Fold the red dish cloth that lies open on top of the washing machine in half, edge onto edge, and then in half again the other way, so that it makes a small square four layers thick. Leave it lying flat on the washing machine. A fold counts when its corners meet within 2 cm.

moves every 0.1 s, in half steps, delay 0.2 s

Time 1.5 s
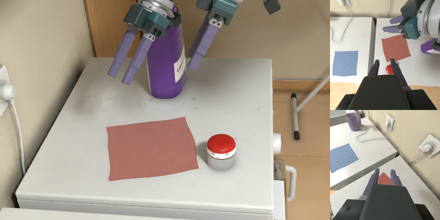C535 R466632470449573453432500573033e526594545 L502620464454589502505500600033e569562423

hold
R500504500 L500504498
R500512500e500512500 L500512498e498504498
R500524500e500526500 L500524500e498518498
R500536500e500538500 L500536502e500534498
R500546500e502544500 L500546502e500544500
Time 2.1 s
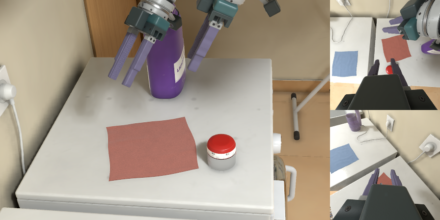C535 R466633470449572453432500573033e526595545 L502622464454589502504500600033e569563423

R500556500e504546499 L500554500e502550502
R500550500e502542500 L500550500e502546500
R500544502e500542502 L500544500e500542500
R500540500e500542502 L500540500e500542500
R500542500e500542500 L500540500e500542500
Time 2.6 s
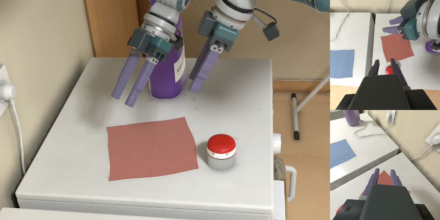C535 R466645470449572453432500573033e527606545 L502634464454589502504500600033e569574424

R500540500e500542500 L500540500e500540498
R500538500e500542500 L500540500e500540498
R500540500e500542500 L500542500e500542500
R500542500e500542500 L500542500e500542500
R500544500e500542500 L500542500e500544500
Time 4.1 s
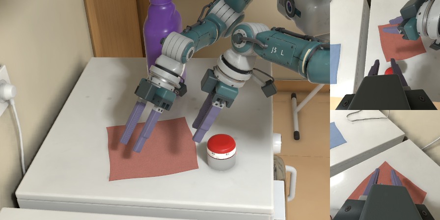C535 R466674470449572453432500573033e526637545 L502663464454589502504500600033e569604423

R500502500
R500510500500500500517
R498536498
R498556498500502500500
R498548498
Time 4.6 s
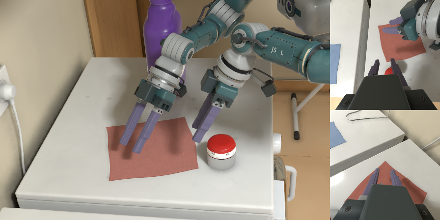C535 R466676470449572453432500573033e526637545 L502663464454589502504500600033e569604423

R500532500
R500520500
R500516500
R500508500
hold
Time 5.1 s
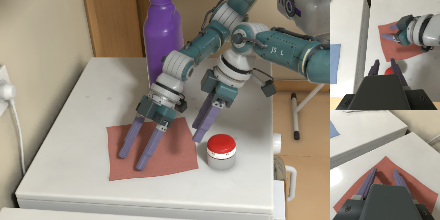C535 R465686470449572453432500574050e528638543 L502663464454589502504500600033e569604423

hold
R500504500
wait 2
R491504497500508500500
R481504495500516500500
R474504492500520500500
R470506492500524498500
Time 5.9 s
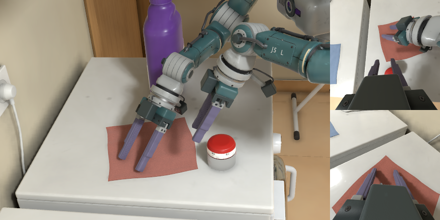C535 R464686470448572454434500575050e529639542 L502663464454589502504500600033e569604423

R466506491502526498500
R466506491502528500500
R468506491500528500500
R470506492500526498500
R475506494502520498500
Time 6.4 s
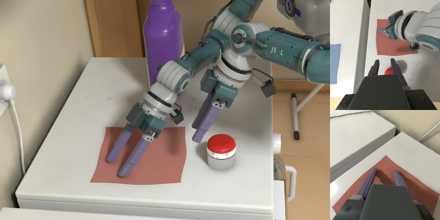C535 R456686467439572466451500587050e528638530 L502663464454589502504500600033e569604423

R483506497502514500500
R494504499500508500500
hold
R500506502500502498500
hold
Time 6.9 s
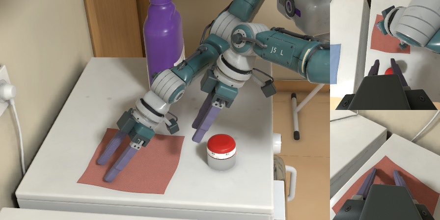C535 R451686465435572476466500594050e527635520 L502663464454589502504500600033e569604423

hold
R499482508501508496500
R499462516503518493490 L498502500
R494456529502532488483 L492502503500504502500
R492468542503546481500 L487506506501506504500
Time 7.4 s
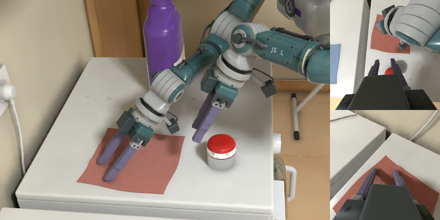C535 R451685466435573478468500595050e527635520 L502663464454589502504500600033e569604423

R489480548503554479500 L477514510501510506500
R491490548501554480500 L466522513501514508500
R493500544499548482500 L449542524502520512500
R495506533498538484500 L438560528502526516500
R497506521498524490500 L447558524502522514500
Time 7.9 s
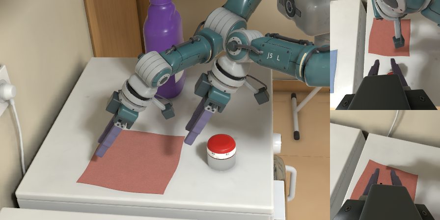C535 R449678477444583504508500600033e522628513 L497666466451587506512500599033e568606426

R500504510 L466544515502514510500
L485526506
R500502500500502500500 L494510503500502502500
hold
R500500500500500500500
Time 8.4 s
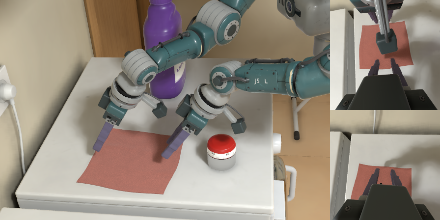C535 R448679482452587513527500596033e519623509 L486678471445582515527500596033e566613436

R500500500
hold
hold
R500514502 L502518500
R502530502 L502532500
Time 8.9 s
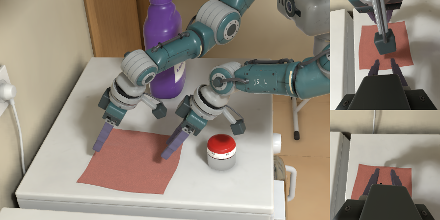C535 R448679482452587514528500596033e519622509 L486678471445582515527500596033e566613436

R502534502 L502534502
R500526500 L500528500
R500520500 L500522500
R502516500 L500516500
R500510500 L500508500
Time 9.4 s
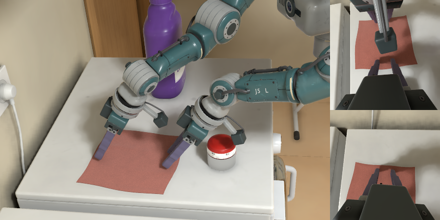C535 R448685482452587514527500596033e519621508 L486686471445582515527500596033e566616439

L502506500
hold
hold
R504504501500500498490 L504506499500500498490
R504504501500500498490 L504506499500500498490
R502504502500500500490 L504506499500500498490
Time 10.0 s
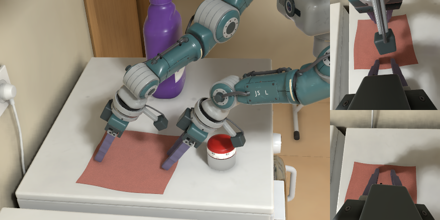C535 R448686482452587514527500596033e518620507 L486686471444581516527500596033e567617441

R502504502500500500490
R502504502500500500490 L504504499500500498490
R502504502500500498490 L504504499500500498490
R504504501500500498493 L504506499500500500490
R504504501500500500493
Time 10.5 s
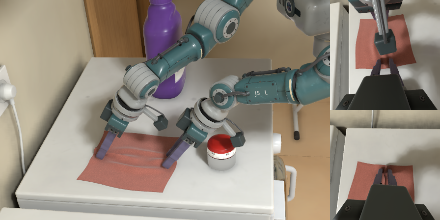C535 R448686482452586514527500596014e519621507 L486686471445582516527500596023e567617441

L504506499500500498490
R502504502500500498495 L504506499500500498493
L504504499500500498494
hold
hold
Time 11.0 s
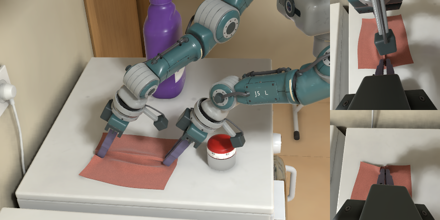C535 R448686482452587514527500596002e519621507 L486686471444581516528500596006e567617441

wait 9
R502482502 L504482497
R502458502 L504460497
R500436502 L502438498
R500428502 L500428500e493462467
R500426500502504500500 L499426496500502500500e491456469
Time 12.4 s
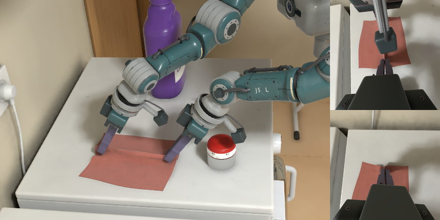C535 R448682482452587513527500596002e519622509 L486682471445582516528500596002e566615438

R500430498502508500500 L496430488500506500500
R501442492500516500500 L492444473500516500500
R502460488500522500500 L490462461500524500500
R502480486500526500500 L489480453500526500500
R500494488500524500500 L489494455500524500500
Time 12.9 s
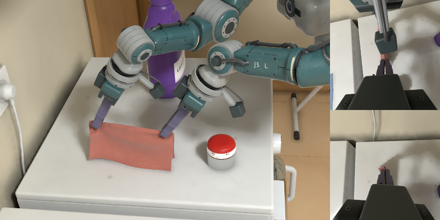C535 R448664481453587516533500594002e518620508 L486664468446582519533500594002e566605429

R501500494500516500500 L494500473500516500500
R502500498
hold
L500500500
hold
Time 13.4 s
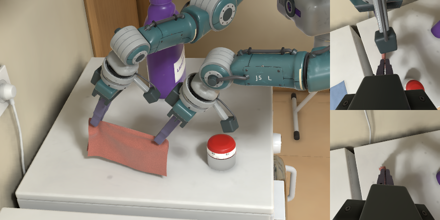C535 R449662479457587524548500588002e516610501 L484662460450582528548500588002e566604427

hold
hold
hold
hold
hold
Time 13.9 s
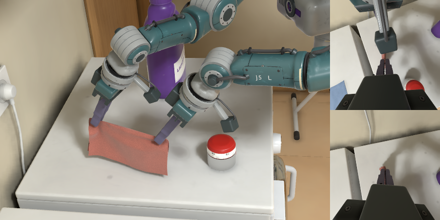C535 R449662479457587524548500588002e516610502 L483662460449582527548500588002e566604427

hold
hold
hold
hold
hold
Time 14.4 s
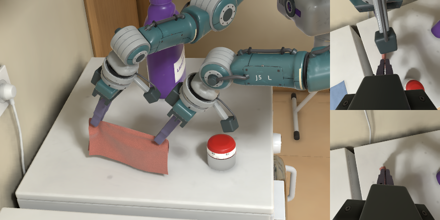C535 R449662479457587524548500588002e516610502 L483662460449582527548500588002e566604427

hold
hold
hold
hold
hold
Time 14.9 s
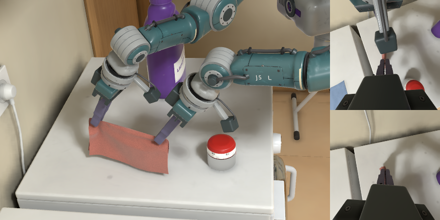C535 R449662479457587524548500588002e516610502 L483662460449582527548500588002e566604427

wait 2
R500502500 L500502500
R501510504498500502500 L503510504
R504520510 L506520509498500502500
R512526524496500503500 L514526524494500503500
R520526537492500503500 L520526537492500503500
R528526548493500505500 L526524549492500503500
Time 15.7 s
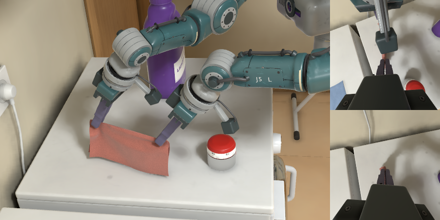C535 R449664480456587523548501588002e517614503 L484664461449582527548501588002e567605427

R528524552493502505500 L528524552493500505500
R526526551493502505500e531558558 L528528550493500505500
R524530547492500503500 L526530547492500503500
R523532543494500503500 L523530541492500503500
R520534539494500503500 L522534537494500503500
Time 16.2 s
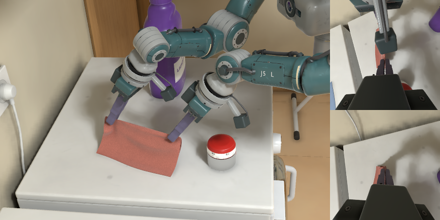C535 R456671491452586517548510587002e525633517 L490671472446581521548509587002e567609429

R520536535496500503500 L520536535496500503500e500520524
R517534530496500503523 L517534532496500501523
R509522519 L511522519
hold
L500500498
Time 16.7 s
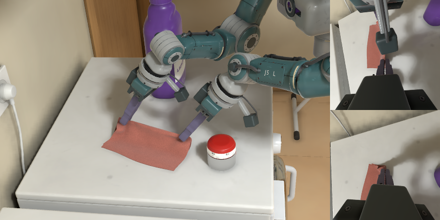C535 R461680502450586512547515587002e534641528 L496680483444581517547515587002e567615435

hold
hold
hold
hold
R502500502 L500500502
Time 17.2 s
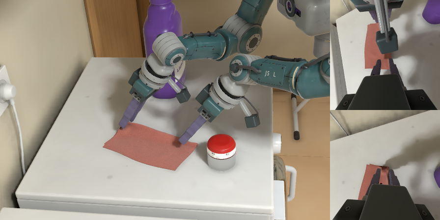C535 R461681503450586512547515587025e534641529 L496681483444581517547515587025e567615436

R508504515504500497500 L509504517504500499500
R517508530509500494500 L517508532510500496500
R517514534513500492500 L519514533513500492500
R514518526515500492500 L514518526515500492500
R509520517513500494500 L508520515513500494500
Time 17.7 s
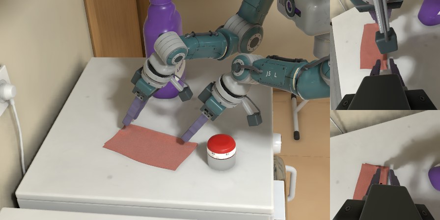C535 R464682506452586516547510587025e535642530 L499682488445581520547510587025e568616436

R505518507511500494500 L505518507509500494500
R502512502 L500512502506500497500
R500504500
hold
hold
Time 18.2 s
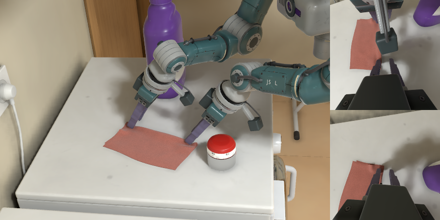C535 R465686510456587524548500588025e535641530 L500686490449582528548500588025e569619438

R500470498500498500500 L502470498
R501446494500492498500 L505442495500500498500
R504452485497474494500 L512440484497500494500
R509476478496454488513 L520452475495500493500
R515488477496444485500 L528460471494498491500e499466466
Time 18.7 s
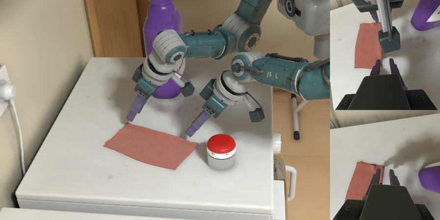C535 R466679508456587521543500590025e534641530 L501678490450582527548500588025e568616435

R514488473498442484500 L530462469494496489500
R514488473500444486500 L529464467494496489500
R514490473500444486500 L533464462494498489500
R514490473502442486500 L536464460494498487500
R512492474504442485500 L536466460494496485500
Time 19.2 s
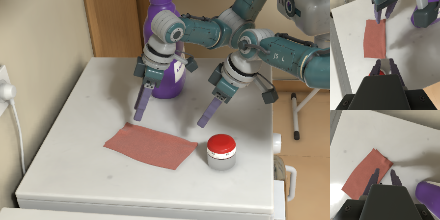C535 R469675502463593498494499600037e531640536 L509667481457587522545500589025e569608426

R514494475506442485500 L540466457494496485500
R514496475506444485500 L543468453493496483500
R514498473506444487500 L549470448491496483500
R512500474508444489500 L550472446491496481500e519464469
R514504473511442490500 L555476441491496479500
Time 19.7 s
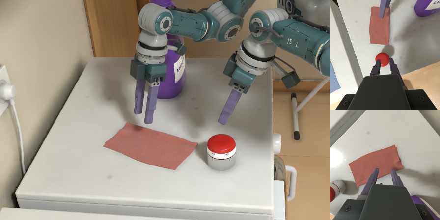C535 R473673495480597487444500583038e524636537 L519658470468594515543500591025e572600417

R512506476511444490500 L555478437490496477500
R511506482509456493500 L547484448493496481500
R508506487506470497500 L535490462496496486500
R505506493504484497500 L519496479497498492500
L507500493
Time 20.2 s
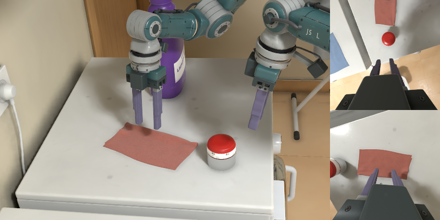C535 R476675489494599490412500548038e518631533 L533652455483598507539500592025e579593409

R498500500500500500500
R500500500
hold
hold
R506514513500502500500
R515528528500506500500
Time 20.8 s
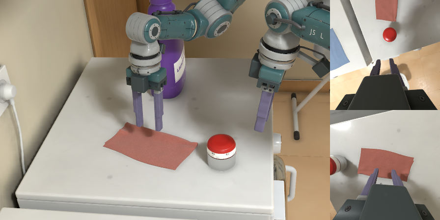C535 R477675488495599490410500544038e517630532 L534652453485599506539500592025e580592408

R517536534498506500500
R517536530498506500500
R511538519
R503536508
R500524500
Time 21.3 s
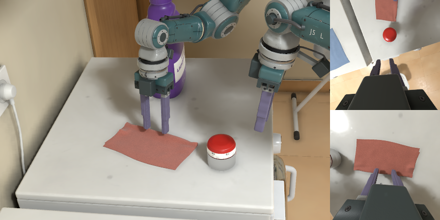C535 R480683495495599490412500548038e522634539 L534652453486599506539500592025e580592408

R500506498
R494482489
R487466480
R479480467
R475502459
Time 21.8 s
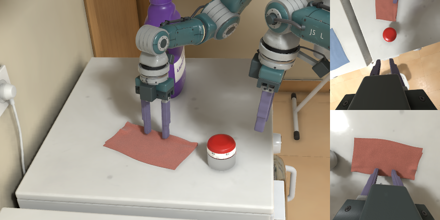C535 R479684494495599490412500548038e522635539 L534652453485599506539500592025e580592408

R483518470
R494522491
R500520500
R500514500
hold
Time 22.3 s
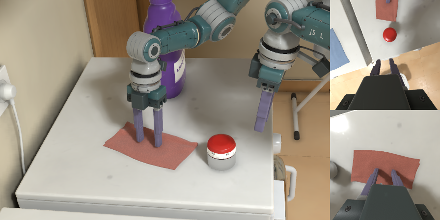C535 R476686488495599490412500548038e519632531 L534652453485599506539500592025e580592408

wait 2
R502504502500500500490
R502504502500500500490
R502504502500500500490
hold
R500504500500500500490
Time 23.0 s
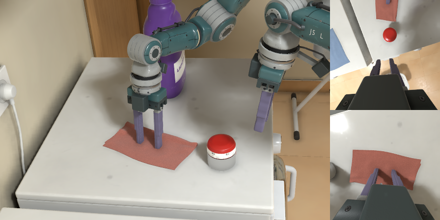C535 R475687488494599490412500548037e519632531 L534652453485599506539500592025e580592408

R500504500500500500490
R502504500500500500490
R502504502500500500490
R502504502500500500490
R502504502500500500491
R502504502500500500492
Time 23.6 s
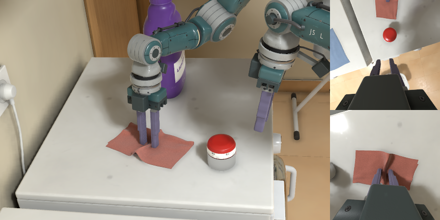C535 R475687488494599490412500548019e519632531 L534652453485599506539500592025e580592408

R502504502500500500495
hold
hold
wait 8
R500482502
R500460502
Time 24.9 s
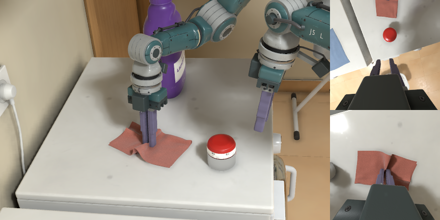C535 R475687488494599490412500548006e520632532 L534652453485599506539500592025e580592408

R500440500500500500490
R500430498
R494428499502500498500
R485432496
R469446493
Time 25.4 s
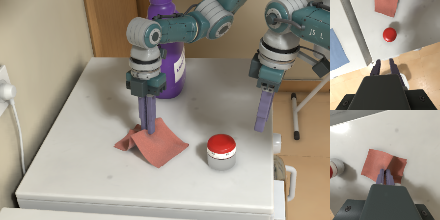C535 R476676488494599490412499548006e517630532 L534652453485599506539500592025e580592408

R456464489
R447482486
R449494488
R469498493
R488500498
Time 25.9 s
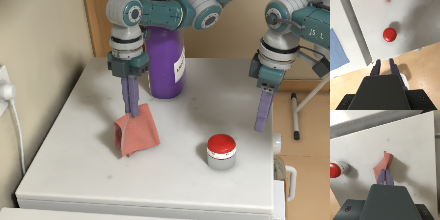C535 R467663486495599490412501548003e510620526 L534652453485599506539500592025e580592408

hold
hold
hold
hold
hold
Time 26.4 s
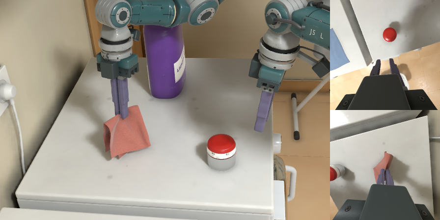C535 R462663485495599490412500548003e508617523 L534652453485599506539500592025e580592408

hold
hold
hold
R502500500508500515500
R506500497515500528500
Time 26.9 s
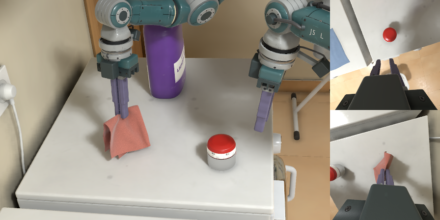C535 R462663485495599490412500548003e508617524 L534652453485599506539500592025e580592408

R511502494517500534500
R511502492517500534500
R515504490519500533500
R520508487519500533500
R528514483517500530500
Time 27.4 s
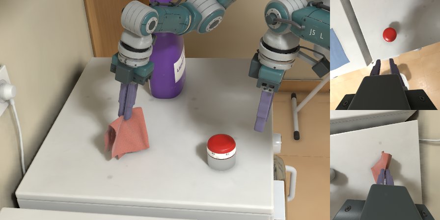C535 R464663484472596502415474546003e513623525 L534652453486599506539500592025e580592408

R535520478514500524500
R541526475
R542528473
R528520483500500498500
hold
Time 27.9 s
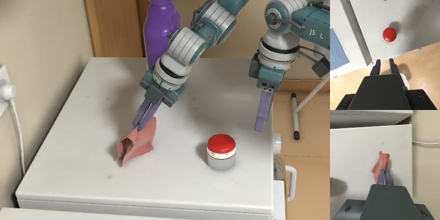C535 R472668479450586514424449541003e519629521 L534652453486599506539500592025e580592408

hold
hold
hold
hold
R520512487497500496500
R540526471495500495500
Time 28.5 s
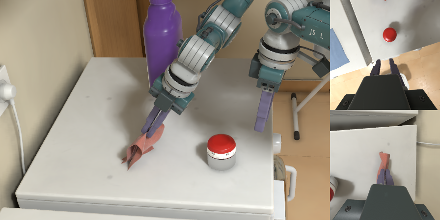C535 R476670477451586514424450542003e521631520 L534652453485599506539500592025e580592408

R549536464495500493500
R547538466497500492500
R540536471497500492500
R533534477497500494500
R518520485
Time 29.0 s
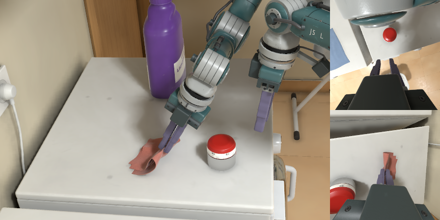C535 R486678469456589512421456543003e526633516 L534652453485599506539500592025e580592408

R507506495
hold
hold
R500500500500500500522
hold
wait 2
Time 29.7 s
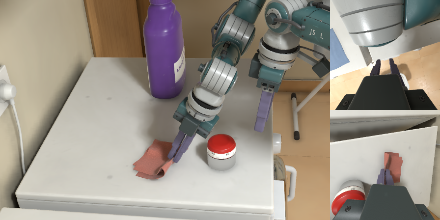C535 R489681467458590511421457544003e528634514 L534652453485599506539500592025e580592408

hold
hold
hold
hold
R502500498498500498500
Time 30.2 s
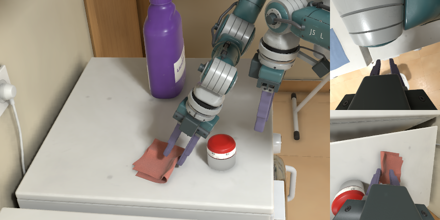C535 R489681467458590511421457544025e528634514 L534652453485599506539500592025e580592408

R517500489492500487500
R531496481486500476500
R528476483483500470500
R511458492483500470521
R486464500487508480500
R470484503490516489500
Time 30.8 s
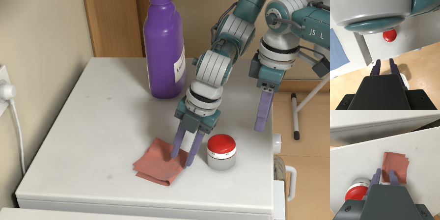C535 R494679464471596503416473547025e528634514 L534652453485599506539500592025e580592408

R460496506489524494500
R453498507487526496500
R449500508488528498500
R448502506486528498500
R450506506486528500500
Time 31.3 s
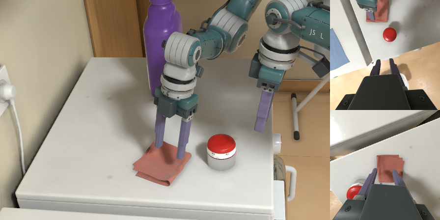C535 R486674465482598494422489562046e524631515 L534652453485599506539500592025e580592408

R452506505486528500500
R462506504490522500500
R472504504494516501500
R486502500496508501500
hold
